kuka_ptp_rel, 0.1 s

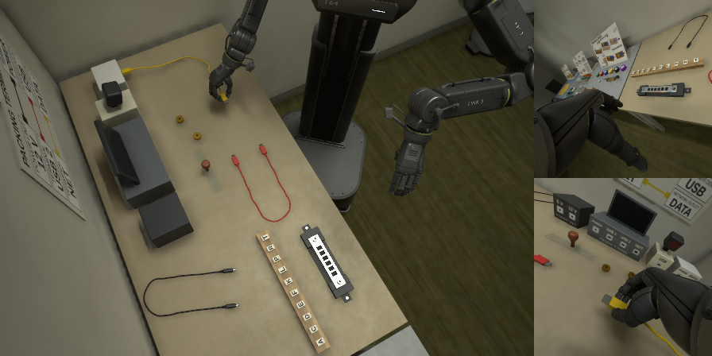R joints -56 9 15 122 -13 -37 72, 193 -358 80, 20 14 -97, 57 -82 0, 12, tips 13 27 104, 20 51 105, 6 52 105, -9 36 47, -18 35 43. L joints 32 55 -55 128 24 -78 64, 444 190 253, 0 0 -100, -100 0 0, 81, tips 13 10 103, 18 -89 104, 3 -89 105, -11 -90 102, -24 -88 86. Torso joints 866. Base. Camera 959 -38 1198, -41 -9 -91, -23 97 1

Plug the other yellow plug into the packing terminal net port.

R: PTP_REL {A1 1.36, A2 -0.83, A3 1.49, A4 0.28, A5 0.08, A6 -2.86, A7 1.48}
R: GRIP(0.0)
R: SET_thumb({thumb_x 0.5, thumb_y 1.6, thumb_z -1.0})
R: SET_index({index_x -0.4, index_y -1.0, index_z -0.5})
R: SET_middle({middle_x -0.1, middle_y -1.0, middle_z -0.5})
